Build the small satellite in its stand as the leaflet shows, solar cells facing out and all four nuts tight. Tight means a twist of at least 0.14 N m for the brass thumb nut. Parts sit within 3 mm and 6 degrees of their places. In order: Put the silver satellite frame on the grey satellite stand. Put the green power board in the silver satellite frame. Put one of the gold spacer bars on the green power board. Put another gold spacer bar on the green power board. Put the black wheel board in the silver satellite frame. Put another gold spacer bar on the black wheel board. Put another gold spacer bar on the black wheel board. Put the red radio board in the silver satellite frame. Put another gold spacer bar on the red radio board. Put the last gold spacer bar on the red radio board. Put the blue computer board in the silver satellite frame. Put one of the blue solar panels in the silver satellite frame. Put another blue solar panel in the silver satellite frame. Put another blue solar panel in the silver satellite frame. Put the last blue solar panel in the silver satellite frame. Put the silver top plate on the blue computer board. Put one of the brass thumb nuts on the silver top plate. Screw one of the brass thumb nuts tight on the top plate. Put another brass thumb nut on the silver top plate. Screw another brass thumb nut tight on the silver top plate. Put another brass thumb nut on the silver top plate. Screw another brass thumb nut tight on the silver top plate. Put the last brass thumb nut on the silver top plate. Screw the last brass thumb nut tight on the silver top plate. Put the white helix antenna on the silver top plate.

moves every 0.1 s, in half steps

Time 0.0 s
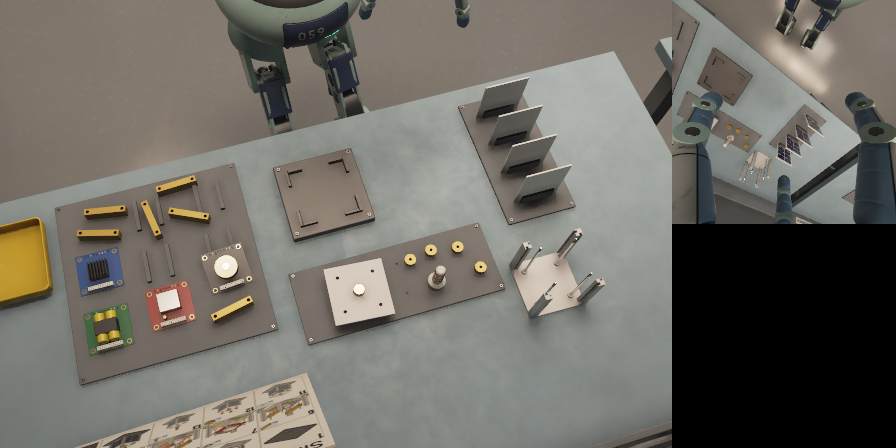C566 R530703434500600500591500541142t500418647i571541647m429541647e484624506

hold
B501498499
B502494498
B504488495
B506482493
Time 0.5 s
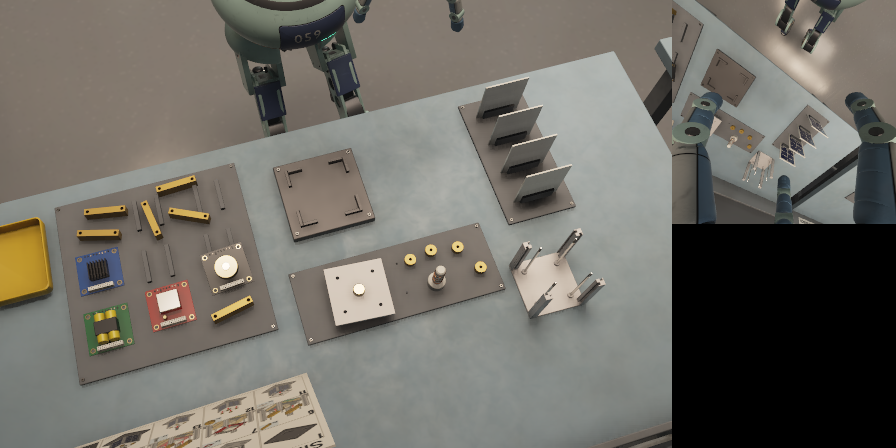C566 R527703431500600500592500540142t500418647i571541647m429541647e482624504

B508477491
B509473489
B510470487
B511467487
B511465486
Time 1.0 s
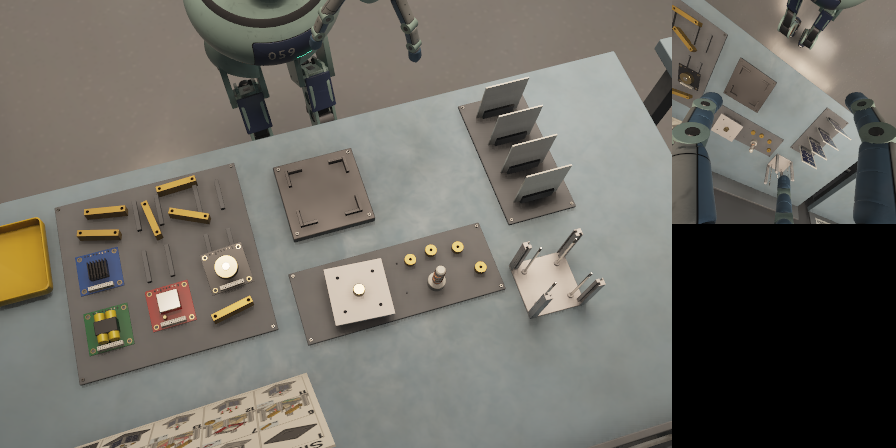C566 R510703417500600500593500535142t500418647i571541647m429541647e470624493

B511465486
B511465486
B511467487
B510470487
B509473489
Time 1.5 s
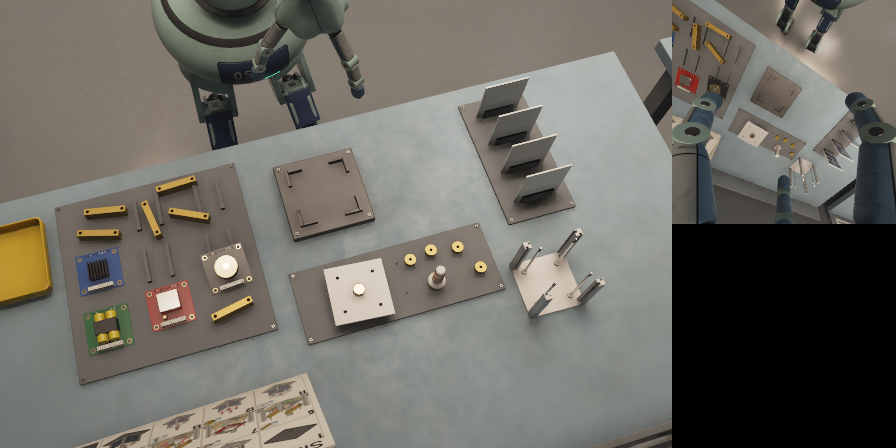C566 R491703403500600500595500531142t500418647i571541647m429541647e455624481

B508477491
B506482493
B504488495
B502494497
hold
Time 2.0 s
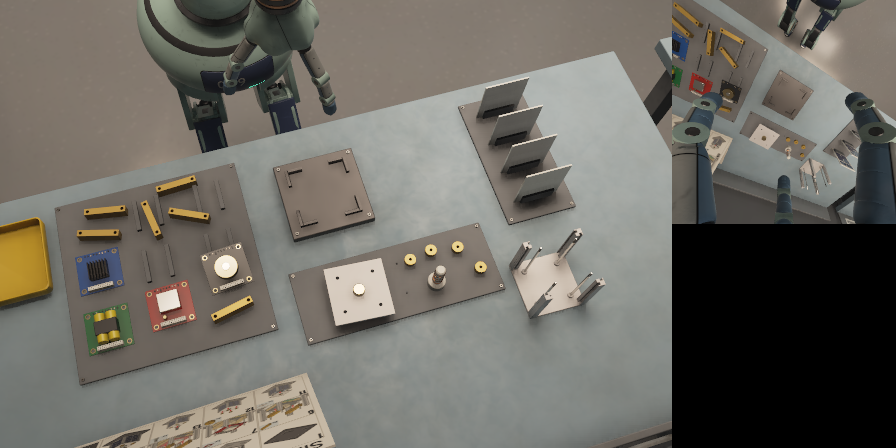C566 R483703398500600500596500529142t500418647i571541647m429541647e447624476

hold
hold
hold
hold
R514496493500502498500t500512500i490494500m510494500
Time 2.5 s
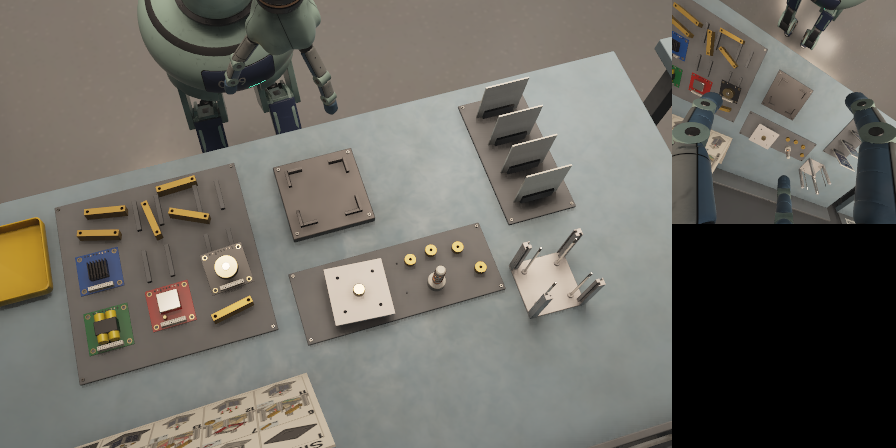C566 R484703398500600500596500528142t500419647i570541647m430541647e447624476

R531496486499506496500
R552510476497510493500t500511499i491495499m509495499
R570528466498514491500t500507499i491495499m509495499
R590542460497518487500t500506500i490495500m510495500
R605550457497520485500t500505500i489494500m510494500
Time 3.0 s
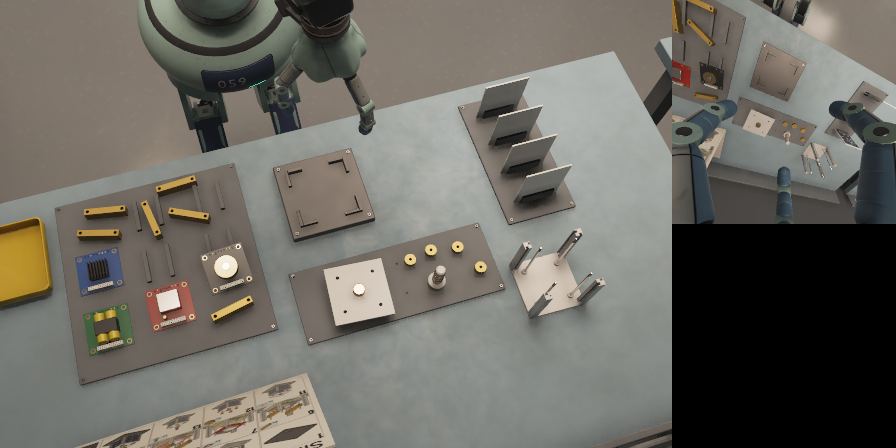C566 R503709390508600497598493516110t500435647i553531647m447531647e453626465

R611554456497520483500t500506500i489494500m511494500
R613556456497520483500t500507500i490494500m510494500
R610556453497520483500t500508500i490494500m510494500
R604556452497522483500t500508500i490494500m510494500
R602556450498522481500t500509500i490494500m510494500
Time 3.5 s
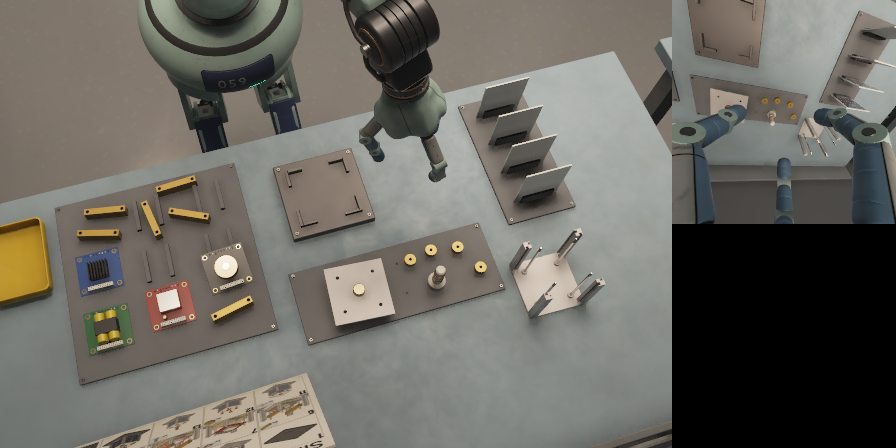C566 R533724376520598493598479497079t500446647i538522647m461522647e468633447

R605554448498520481500t500509500i490494500m510494500
R604550450500520482500t500510500i490494500m510494500
R605552455500520482500t500512500i489494500m511494500
R603556456499518484500t500512500i490494500m511494500
R599558455502518482500t500512500i495497500m505497500
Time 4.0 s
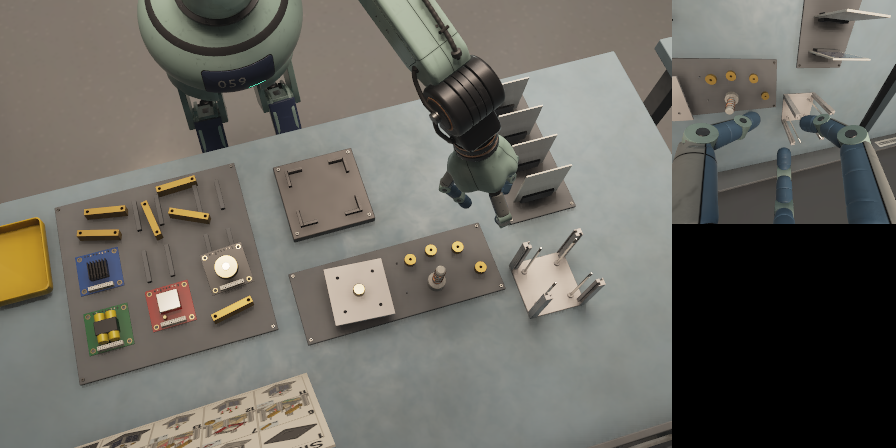C566 R561739363533594489592466479045t500463647i524514647m476514647e484648432

R588556459501516484500t500512500i496498500m504497500
R572550466501514486500t500506500i499499500m501499500
R550544478500510490500t500506498i488493496m512493496
R527538487t500504500i499499500m501500500
R509522494498502498500t500508498i491495496m509495496
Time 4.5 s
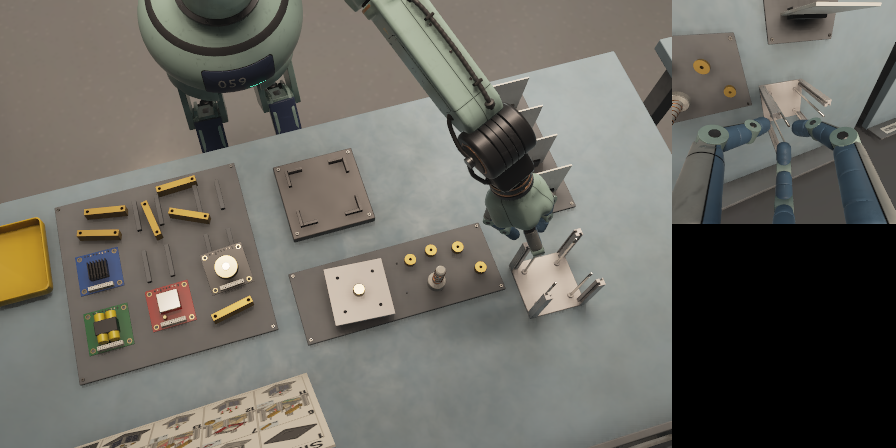C566 R576751356539591487586459471027t500475646i517510645m483510645e495663424

Rt500516494i484491491m516491491
R500500500t500500501i504502501m496502501
hold
R500504500
R502518500498500498500
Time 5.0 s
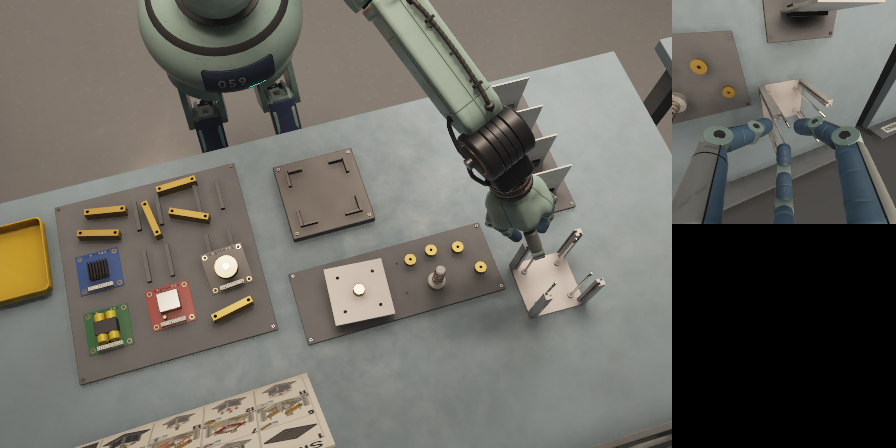C566 R576752356540591487586458471030t500476647i520511646m480511646e495664424

R504534501498502498500
R502542500
R500542500
R500536498
R500528500
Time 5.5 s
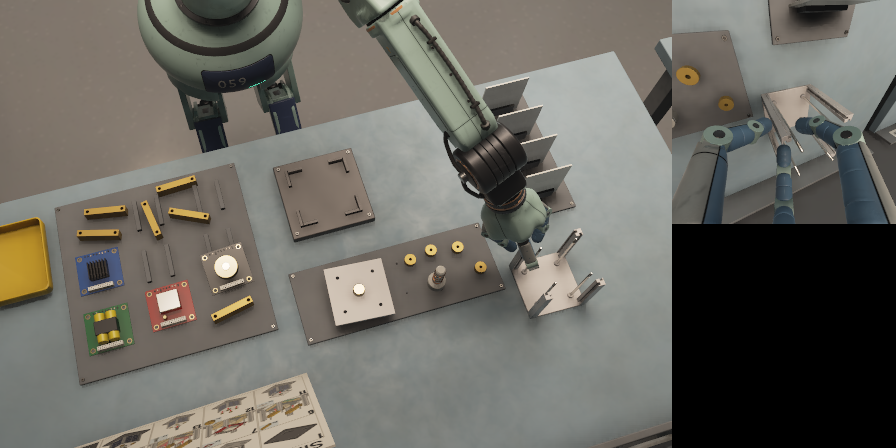C566 R577763356540590486585457470031t500476647i521512646m479512646e497668422

R500514500
hold
hold
Rt500505500i496498501m504498501
hold
Rt500505500i496498500m504498500
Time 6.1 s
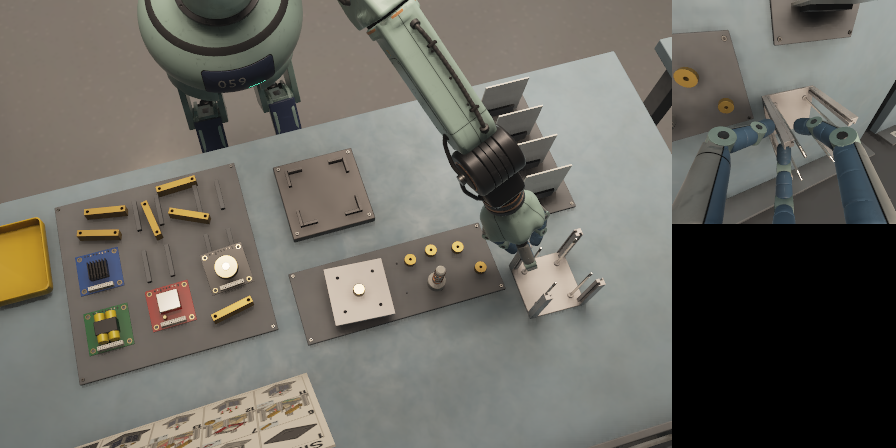C566 R577764356540590486585457470025t500480647i518510647m482510647e497668422

Rt500505500i495497500m505497500
Rt500505500i495497500m505497500
Rt500503500i495497500m505497500
Rt500499500i495497500m505497500
Ri499499499m505497499
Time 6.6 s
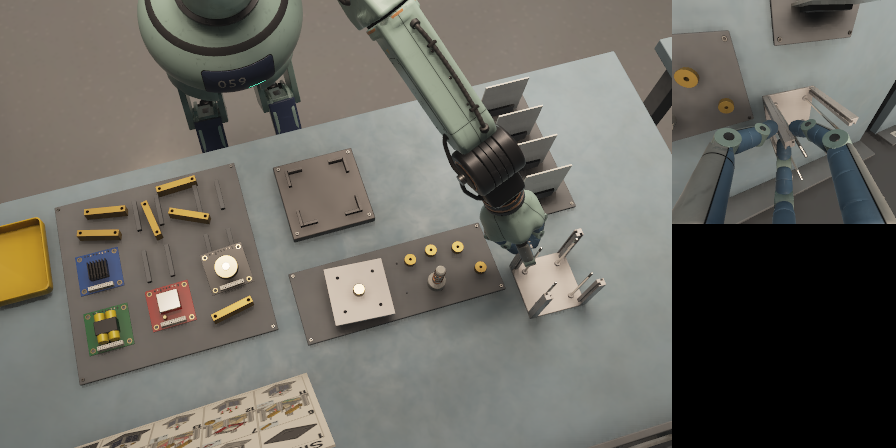C566 R577764356540590486585457470014t500483647i513507648m489506647e497668422

Rm505497499
R500502500i500500499m505497500
R500502500t500505498i493496497m505497497
Rt500511495i486492492m512493492
Rt500516492i479488487m517490486
Rt500515492i480488487m517491487
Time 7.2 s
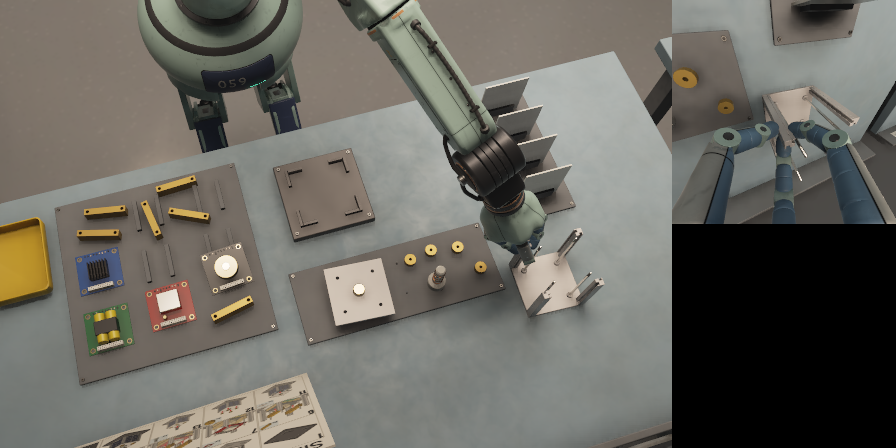C566 R577764356540590486585457470007t500485646i511507646m494503645e498669421

Rt500511495i483489490m513493492
Rm512494493
hold
hold
R500498500
hold
R500498500
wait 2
R500494500
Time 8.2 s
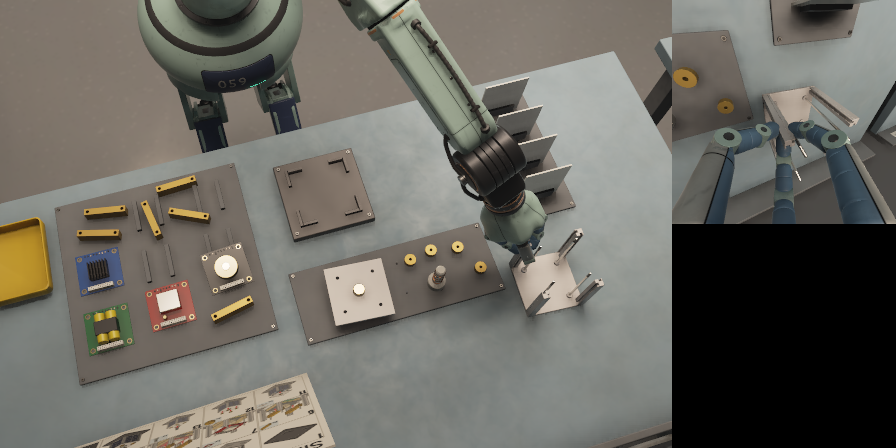C566 R577764356540590486585457470007t500486646i511507647m494503645e498669421

R500488500
R498480500
R498472502
R495454503500502500500t500513494i482487487m515494491
R491436506502506500500t500514493i480485485m518493489
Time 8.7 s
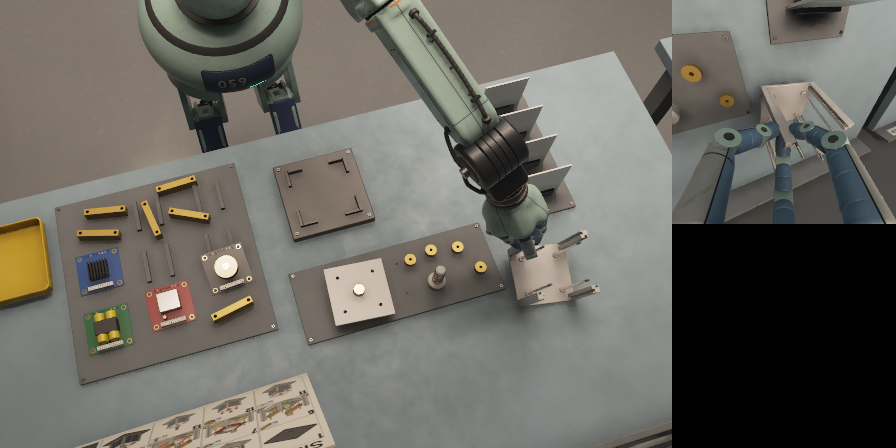C566 R576757356540591486585458470007t500486645i510508647m493503646e496665423

R477426514504514503500t500515492i478483482m520492486
R460426524505522505500
R446432536507532508500i478482482
R434438543508540510500m519493486
R424448550510544512500
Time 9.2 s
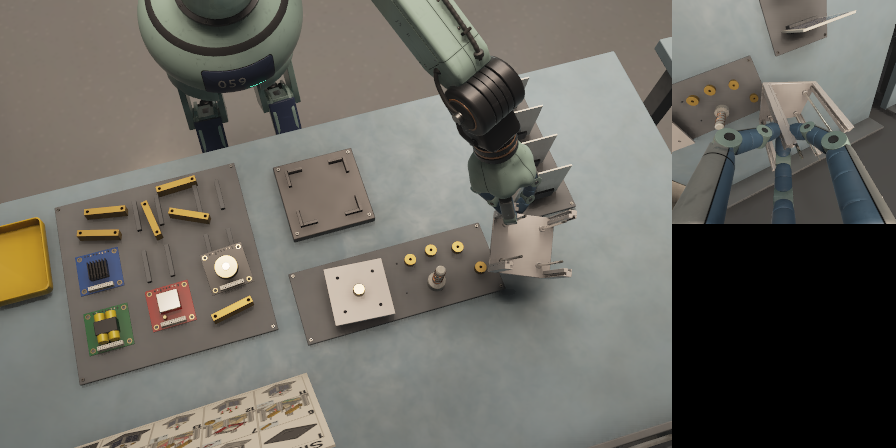C566 R564739364531593482577464448005t500487645i510508646m494502645e488650433

R416460552508546512500
R416474552506548511500i479481482m519495487
R413484555504550511500
R415496556502552511500
R417504554502552511500
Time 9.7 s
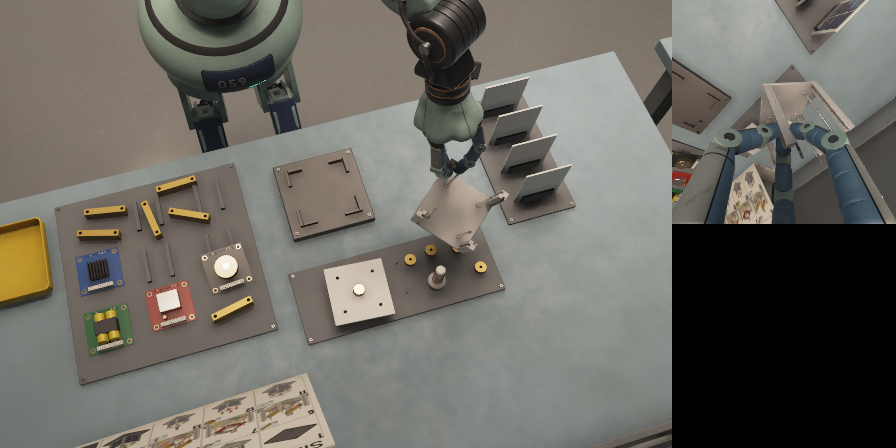C566 R541733378512596476548474416005t500487645i510508646m494503645e475636447

R418516552500550510500
R416524552496550509500
R418530550494550509500
R420532551492548507500i479480481m519496488
R429528545492542507500
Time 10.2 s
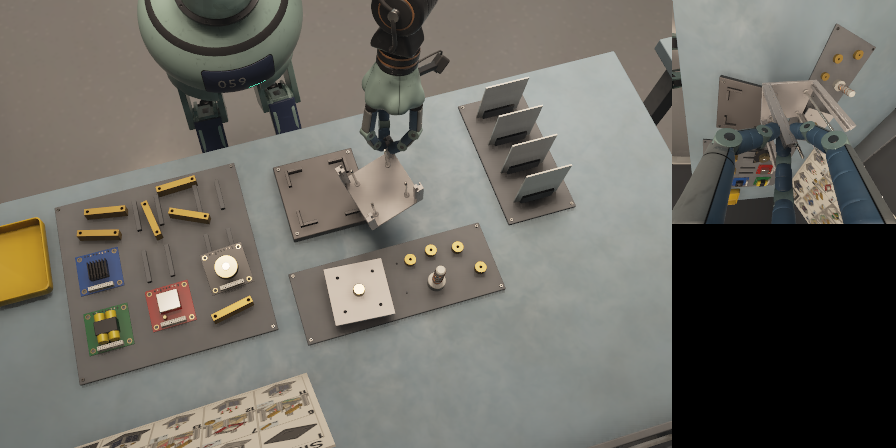C566 R518740393493596472507472404005t500487645i510508647m494503645e467630456

R439522538492538507500
R448520532493532505500
R453518529493528505500
R463516523493522503500
R474512517495514503500
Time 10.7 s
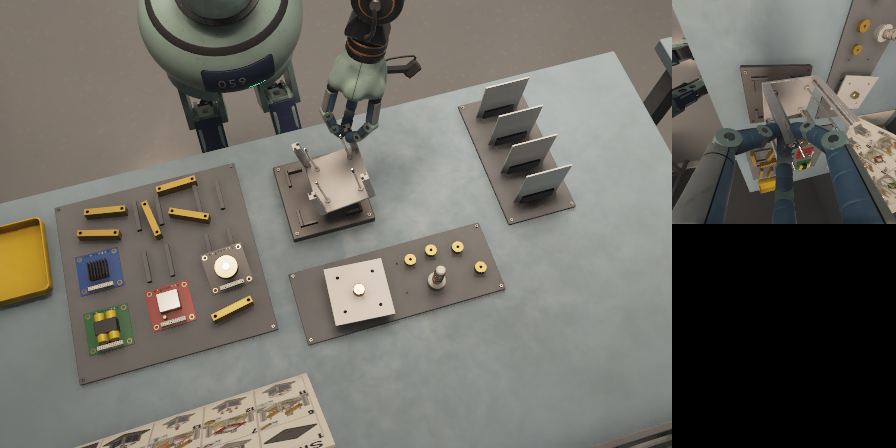C566 R503745401481593469480466408005t500487645i511507647m495503645e464628459

R486506509498508502500
R495500503
hold
Rt500513493i478480480m517496489
hold
